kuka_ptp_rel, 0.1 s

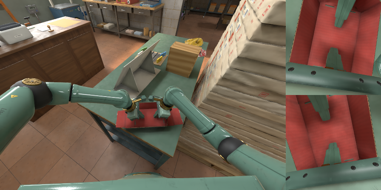R joints 31 19 -39 93 80 -109 -14, 438 -91 16, 1 32 -95, 100 0 1, 0. L joints 81 20 -115 87 99 -38 -16, 437 -7 17, 1 -48 -88, -100 0 -1, 0. Torso joints 377. Base. Head -2 50. Camera 126 -2 590, 64 -2 -77, -3 -100 0

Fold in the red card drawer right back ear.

R: PTP_REL {A1 -0.12, A2 -0.08, A3 -0.01, A4 -0.27, A5 -0.25, A6 0.30, A7 -0.32}
L: PTP_REL {A1 2.96, A2 0.56, A3 -1.34, A4 2.74, A5 0.49, A6 -0.17, A7 3.24}
L: GRIP(0.1)
SET_torso({t1 1.6})
